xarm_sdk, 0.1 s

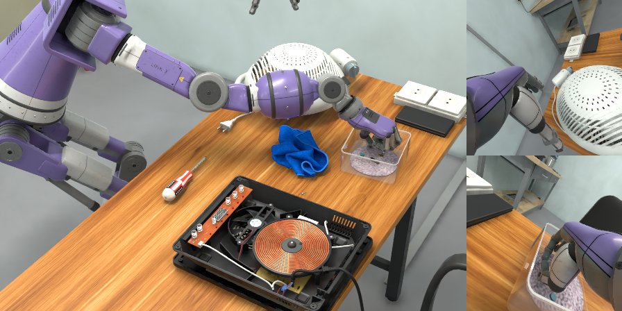R 752 -418 11, 20 -6 -98, 78 -60 20, 0, tips 18 38 106, 20 53 108, 6 45 64, -11 42 57. L 564 -24 236, 0 0 -100, -100 0 0, 96, tips 15 12 123, 21 -106 124, 4 -106 125, -13 -107 122. Camera 162 -1713 1115, 12 77 -62, 98 -19 -4
right.set_servo_cartesian([751.8, -417.6, 10.7, 168.6, -4.0, 53.4])
right.set_gripper_position(0)
right.move_thumb(18.1, 37.9, 106.4)
right.move_index(19.9, 53.2, 107.8)
right.move_middle(6.2, 44.7, 64.2)
right.move_ring(-10.7, 42.0, 57.1)
left.set_servo_cartesian([564.5, -24.2, 235.7, -179.9, 0.2, -90.1])
left.set_gripper_position(850)
left.move_thumb(15.0, 12.0, 123.1)
left.move_index(21.1, -105.7, 124.2)
left.move_middle(4.0, -106.2, 125.3)
left.move_ring(-12.5, -106.9, 121.5)

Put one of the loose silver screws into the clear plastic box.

right.set_servo_cartesian([751.8, -417.5, 10.5, 168.6, -4.0, 53.4])
right.set_gripper_position(44)
right.move_thumb(18.1, 31.4, 106.9)
right.move_index(18.9, 61.8, 107.8)
right.move_middle(6.2, 44.1, 68.7)
right.move_ring(-10.7, 41.0, 61.1)
left.set_servo_cartesian([564.5, -24.2, 235.6, -179.9, 0.2, -90.1])
